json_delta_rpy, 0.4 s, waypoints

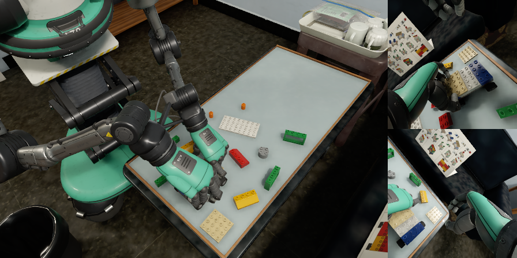R 612 6 184, 0 0 -100, 91 42 0, 29, tips 15 25 124, 24 69 125, 6 69 125, -10 40 66, -22 39 60. L 528 104 62, -1 -5 -100, -100 -4 2, 30, tips 15 -16 107, 16 -77 106, 6 -45 63, -10 -43 56, -22 -42 51. Camera 837 -145 699, -54 38 -76, 65 76 -8

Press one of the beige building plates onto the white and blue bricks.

{"right": {"position": {"x": 2.5, "y": 0.4, "z": -1.1}, "rotation": {"roll": 0.0, "pitch": 0.2, "yaw": 0.0}, "grip": 0.31, "thumb": {"thumb_x": 0.0, "thumb_y": -0.2, "thumb_z": 0.0}, "index": {"index_x": 0.0, "index_y": 0.1, "index_z": 0.0}, "middle": {"middle_x": -0.1, "middle_y": -0.2, "middle_z": 0.2}, "ring": {"ring_x": 0.1, "ring_y": 0.1, "ring_z": -0.6}, "little": {"little_x": 0.1, "little_y": 0.1, "little_z": 0.0}}, "left": {"position": {"x": -1.6, "y": 1.2, "z": -18.7}, "rotation": {"roll": 6.8, "pitch": -0.8, "yaw": 0.1}, "grip": 0.15, "thumb": {"thumb_x": 1.3, "thumb_y": -19.4, "thumb_z": -4.1}, "index": {"index_x": 2.5, "index_y": 17.3, "index_z": -4.1}, "middle": {"middle_x": 0.0, "middle_y": 0.0, "middle_z": -0.1}, "ring": {"ring_x": -0.1, "ring_y": -0.1, "ring_z": -0.1}, "little": {"little_x": 0.3, "little_y": -0.1, "little_z": -0.1}}}
